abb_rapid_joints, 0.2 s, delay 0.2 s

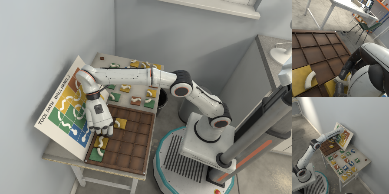R joints -21 44 51 -9 127 -158, 581 332 44, -4 3 -100, -72 69 5, 0, tips 25 50 154, 26 79 156, 9 64 89, -14 60 80, -31 59 72. Torso joints 281. Base. Camera 312 756 930, 14 -62 -77, -93 -35 11
MoveAbsJ [-20.9,44.0,51.5,-8.9,127.2,-158.3], vmax, fine, tool0;
g_MoveTo 0.0;
Set_thumb [24.5,50.4,153.9];
Set_index [26.0,79.0,156.5];
Set_middle [9.5,64.1,88.8];
Set_ring [-14.2,60.2,79.6];
Set_little [-31.0,59.1,72.0];
Set_torso [281.2];
Set_base [0.0,0.0,0.0];

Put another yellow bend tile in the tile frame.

MoveAbsJ [-20.9,43.9,51.7,-8.3,126.8,-158.3], vmax, fine, tool0;
Set_thumb [25.2,56.2,151.5];
Set_index [27.0,72.4,153.2];
Set_ring [-14.4,60.5,79.2];
Set_little [-30.4,59.1,72.0];
Set_base [0.2,0.1,0.0];
